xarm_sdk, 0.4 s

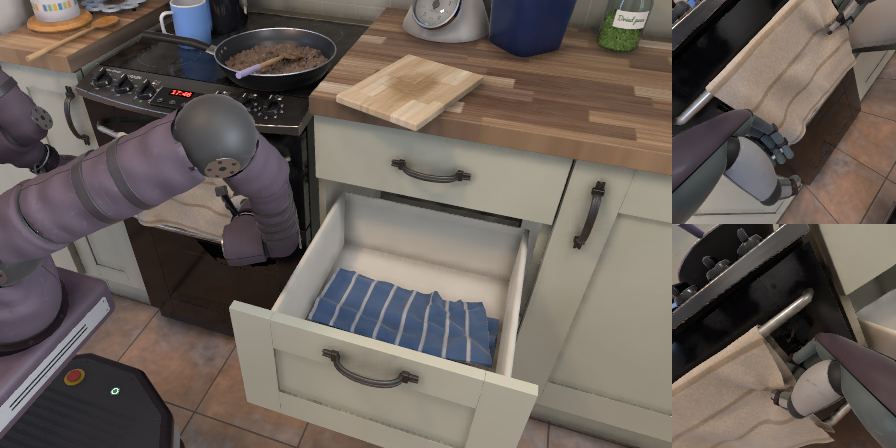R 518 -269 682, 41 84 -35, 90 -44 0, 0, tips 16 37 140, 21 49 143, 3 42 140, -13 42 136, -27 44 121. L 416 24 645, 0 0 -100, -93 37 0, 25, tips 15 -22 140, 21 -61 141, 4 -62 141, -13 -62 136, -27 -65 120. Camera -300 -817 1391, 72 26 -64, 34 -94 0
right.set_servo_cartesian([518.2, -269.2, 682.1, -180.0, -69.5, 63.9])
right.set_gripper_position(0)
right.move_thumb(16.0, 37.2, 140.2)
right.move_index(21.1, 49.4, 142.9)
right.move_middle(3.0, 41.8, 140.1)
right.move_ring(-12.6, 42.1, 136.2)
right.move_little(-27.3, 44.4, 121.1)
left.set_servo_cartesian([416.2, 24.4, 645.0, 180.0, 0.0, -111.8])
left.set_gripper_position(184)
left.move_thumb(14.7, -21.9, 140.0)
left.move_index(21.1, -61.4, 140.8)
left.move_middle(4.2, -61.9, 140.7)
left.move_ring(-12.7, -62.2, 135.5)
left.move_little(-27.1, -64.9, 120.4)

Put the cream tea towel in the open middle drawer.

right.set_servo_cartesian([495.7, -273.0, 696.0, -180.0, -69.5, 63.9])
right.move_thumb(18.7, 71.7, 124.1)
right.move_index(18.1, 24.4, 129.9)
right.move_middle(4.8, 33.9, 135.5)
right.move_ring(-12.5, 42.0, 135.4)
left.set_servo_cartesian([416.2, 24.5, 645.0, 180.0, 0.0, -111.8])
left.set_gripper_position(187)
left.move_thumb(14.9, -21.6, 140.3)
left.move_index(20.8, -61.6, 141.0)
left.move_middle(4.2, -61.8, 140.7)
left.move_little(-27.5, -64.9, 121.1)
